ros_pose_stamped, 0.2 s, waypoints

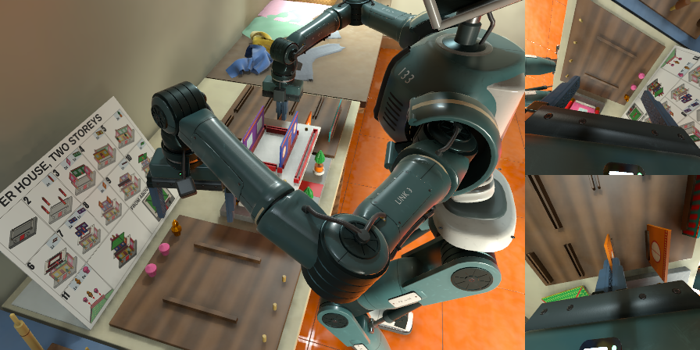R 430 -194 65, 0 0 -100, -100 1 0, 3. L 429 394 234, 0 0 -100, 98 21 0, 110. Base. Camera 170 835 749, 23 -72 -65, -95 -30 0
right_pose: {position: {x: 0.4302, y: -0.1938, z: 0.0647}, orientation: {x: -0.705, y: 0.709, z: -0.001, w: 0.000}}
right_gripper: {position: 0.0027}
left_pose: {position: {x: 0.4294, y: 0.3940, z: 0.2336}, orientation: {x: -0.628, y: -0.778, z: 0.002, w: 0.001}}
left_gripper: {position: 0.1100}
base: {forward: 0.0000, left: 0.0000, turn_left: 0.000}

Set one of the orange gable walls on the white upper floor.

right_pose: {position: {x: 0.4302, y: -0.1938, z: 0.0683}, orientation: {x: -0.705, y: 0.709, z: -0.001, w: 0.001}}
right_gripper: {position: 0.0004}
